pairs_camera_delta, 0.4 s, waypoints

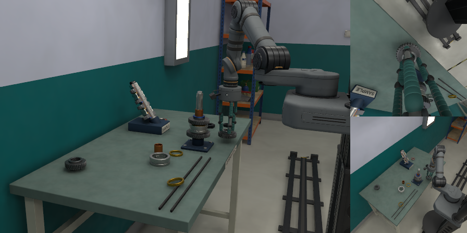R 242 57 1616, -2 97 25, 90 13 -41, 46. Base. Camera 516, 2 -97 -25

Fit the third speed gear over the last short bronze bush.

position x=-32 y=-134 z=-56 rotation rx=+0.1 ry=+0.0 rz=+0.0 grip=-9 | base forward=+0 left=+0 turn_left=+0.0
